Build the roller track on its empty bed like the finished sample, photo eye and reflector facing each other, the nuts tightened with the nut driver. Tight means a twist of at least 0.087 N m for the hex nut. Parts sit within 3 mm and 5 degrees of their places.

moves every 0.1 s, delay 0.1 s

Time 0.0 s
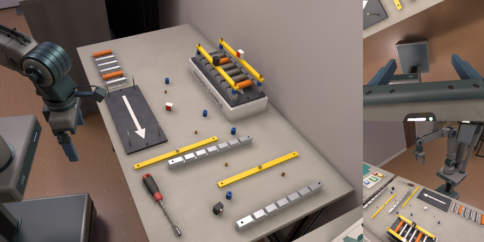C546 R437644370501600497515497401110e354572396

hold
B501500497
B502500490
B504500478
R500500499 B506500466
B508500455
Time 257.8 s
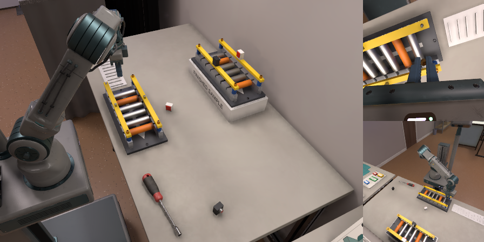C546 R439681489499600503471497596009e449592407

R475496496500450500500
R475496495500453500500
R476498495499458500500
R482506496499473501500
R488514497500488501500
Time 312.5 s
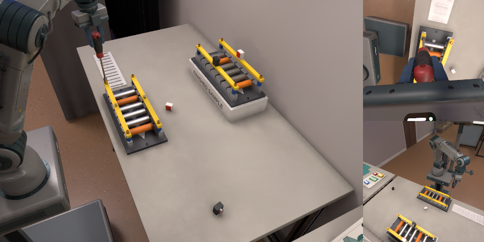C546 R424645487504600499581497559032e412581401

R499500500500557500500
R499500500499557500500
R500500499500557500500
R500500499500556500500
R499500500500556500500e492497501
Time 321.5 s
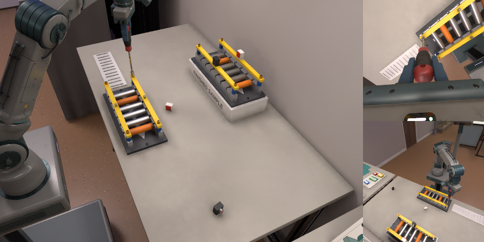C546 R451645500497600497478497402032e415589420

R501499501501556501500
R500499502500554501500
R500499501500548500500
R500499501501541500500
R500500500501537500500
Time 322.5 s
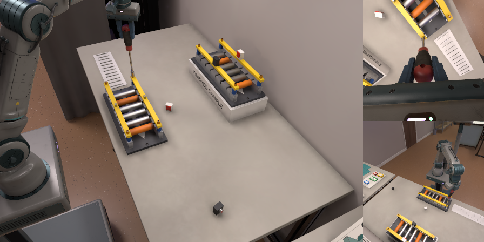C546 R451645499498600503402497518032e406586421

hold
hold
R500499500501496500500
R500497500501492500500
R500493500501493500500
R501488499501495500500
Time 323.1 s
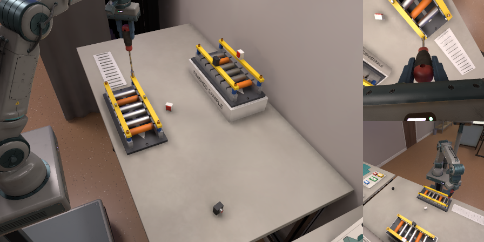C546 R451645499498600503401497516032e406586421

R502486493501488501500
R504486485500477501500e506497488
R506488476500462502500
R507490470499451502500
R508492467499445503500
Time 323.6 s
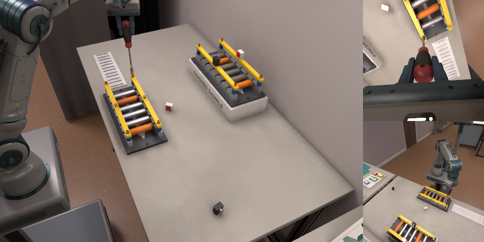C546 R453639494495600503402496482032e408584417

R509494466499443502500
R510496465498443502500
R510496465497443501500
R509496465497443501500
R509497465497442501500
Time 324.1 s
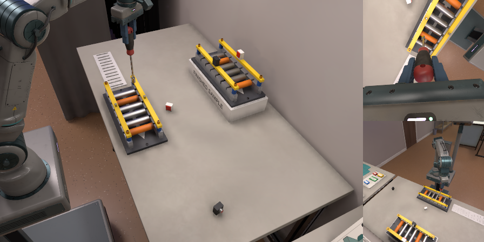C546 R458636477494600494460492409032e409582408

R510497463497442500500
R511498463497443499500e491491477
R511500464498443499500
R512501464498443499500
R512500464498443498500
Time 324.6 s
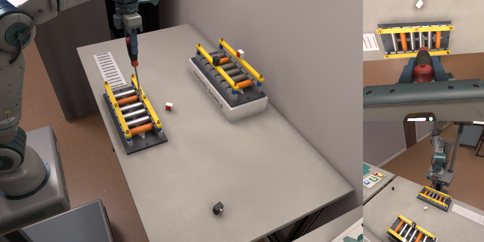C546 R463635460505599488556487418032e405577397

R513500464498443497500
R513500465499443497500
R512501467499444498500
R511502468500446497500
R510503468500448497500
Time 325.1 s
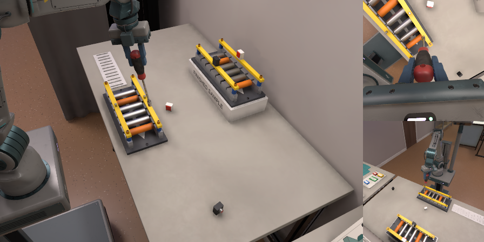C546 R469636442517598498598483503032e392573388

R509504466501449497500
R510505465501449498500
R510509469501459498500
R508514477500475499500
R504514486499489499500
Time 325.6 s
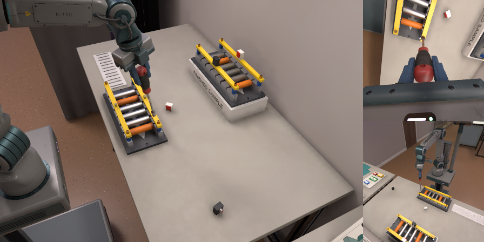C546 R474639425516598515561478576032e384571385

hold
R500501498
hold
hold
R502501502501500500500
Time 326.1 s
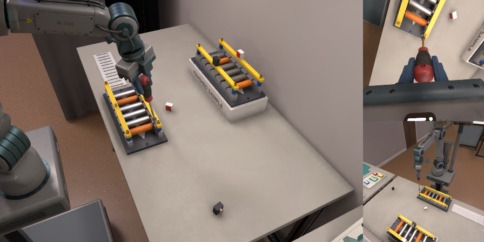C546 R475643421515598516554478582032e385571385

R503502504
R504503505
R505503506
R503504504
R502504501
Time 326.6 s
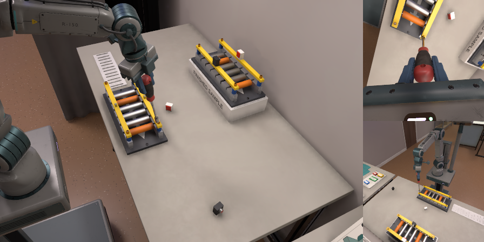C546 R477644423515597517554478581032e387572385

R501502501
R503501503
R503500505
R502500505
R504500505499500500500
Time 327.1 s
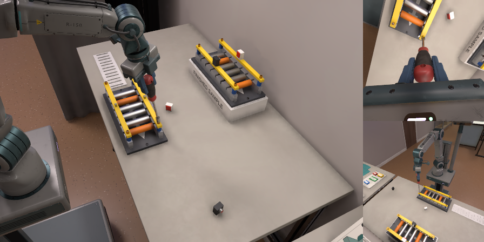C546 R478645424515598516554479581032e389572384

R507499505498500501500
R509498507496500503500
R509498510494500504500
R508500512492500504500
R507502512492500504500
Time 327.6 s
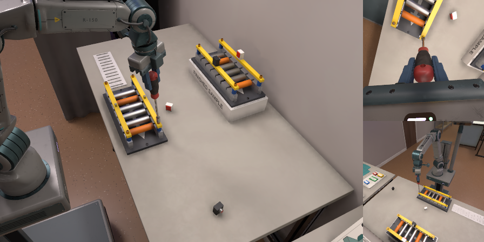C546 R481644428508599508555489583032e398574384

R504502507494500503500
R502501502
hold
hold
hold
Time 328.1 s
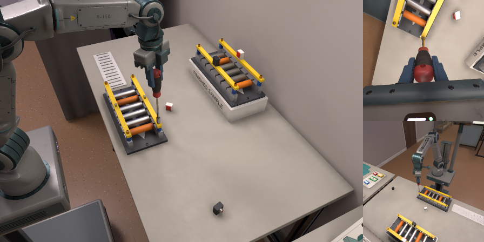C546 R482645431505600502555496583032e406577386

hold
R499500499500524500500
R499500499500548500500e503502503
R499500500499561501500
R500500500499561501500
R499500500499561501500
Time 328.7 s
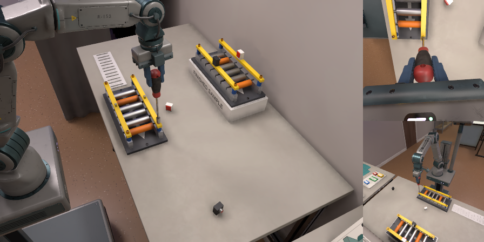C546 R482645431504600499590496544032e407577387

R499500500499561501500
R499500500499562501500
R500500500500562501500
R499499500500561500500
R499499500500561500500
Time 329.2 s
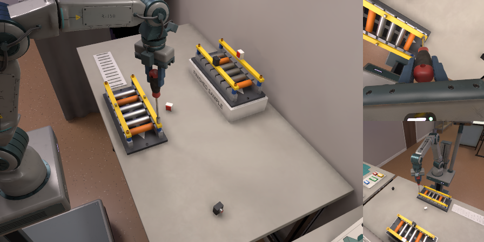C546 R483645431500600496581497441032e408578390

R499499500499561501500
R500499500500562501500
R500500500500562501500
R500500500499561500500
R500500501499561501500
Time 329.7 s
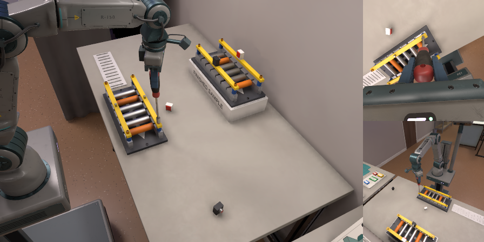C546 R483645431496600498486498401032e406577392

R500500500499561501500
R500500500500562500500
R500500500500562500500
R500500500499562500500
R501500500499560501500
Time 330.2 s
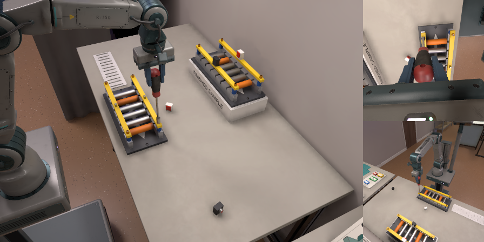C546 R483645431496600503406497466032e403576394

R500500499500551500500
R500500499500542500500
R500500499500537500500
R501500500499536501500
R501500500499537500500
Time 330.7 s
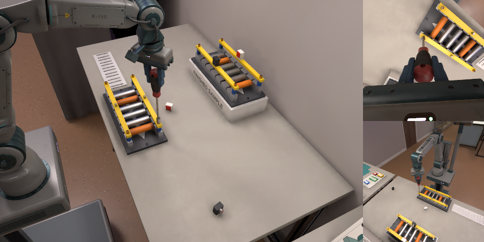C546 R483645430499600505413497549032e401576395

R500500500499535500500
R500500499500523500500
Re501499497
hold
hold
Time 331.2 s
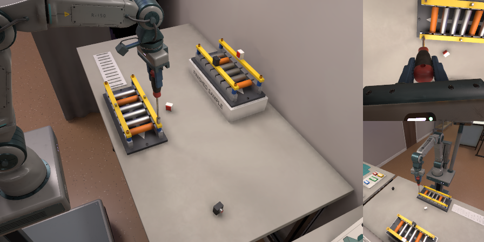C546 R483645430501600505443496582032e400576395

hold
R500499500499496500500
R500498500499492500500
R500493500499493500500
R499488498
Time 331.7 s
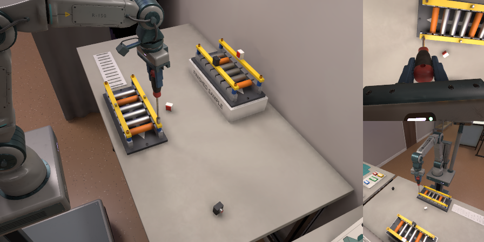C546 R483645430501600505439496579032e401576395

R500482493499496500500
R501481486499492501500
R505485467497482503500
R507493449495472505500
R508502438493466506500
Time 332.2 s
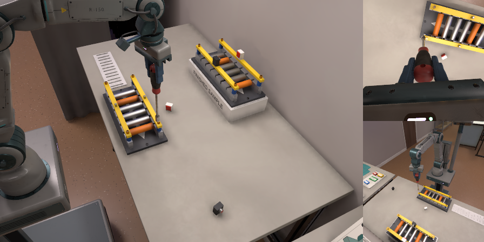C546 R484638424498600502428497569032e401575393

R508509436492465505500
R508514436491465503500
R509517435491465502500
R509520436491466501500
R509522438492467501500
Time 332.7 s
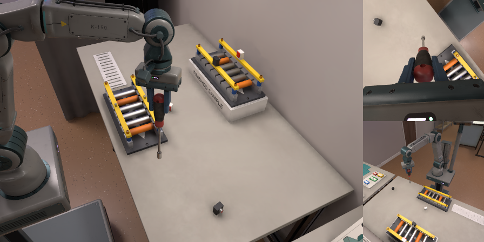C546 R489642392495599486401497516032e403576388

R508523440492468500500
R507524440492470498500
R508527442493472497500
R508529445494476498500
R507532459496484499500
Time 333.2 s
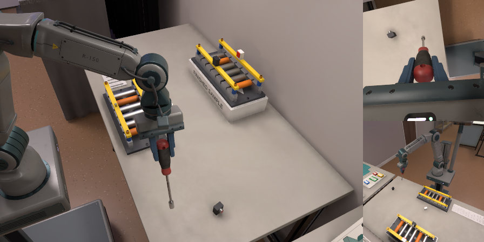C546 R494655361508596473407497463032e402575383

R505532475498492499500
R503527490
R501519497
R501509500
R500503501
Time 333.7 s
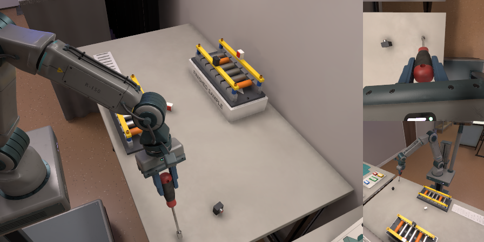C546 R496669349513595471414497449032e407577380

R500501501500500500500
hold
R500501500500500500507
hold
R500502501
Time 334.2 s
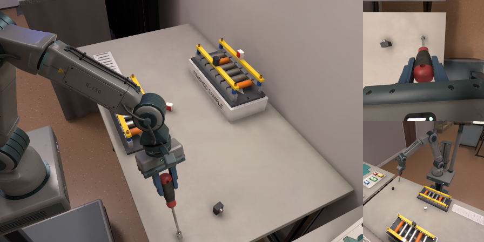C546 R496669349514594470414496449032e407577380

R497504506
R493508513
R489513521
R485518527
R483524531
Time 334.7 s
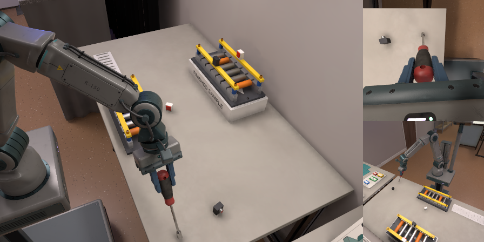C546 R494671353514594469414496449032e405576382

R482528532
R482532532501500500500
R484534528
R486537524
R488539520e517506505
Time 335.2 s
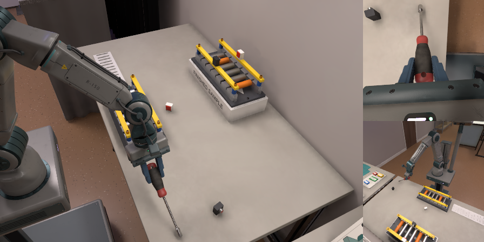C546 R485686369514594470414497449032e404576386

R491540516
R493538512
R496532508
R498524505
R498517503
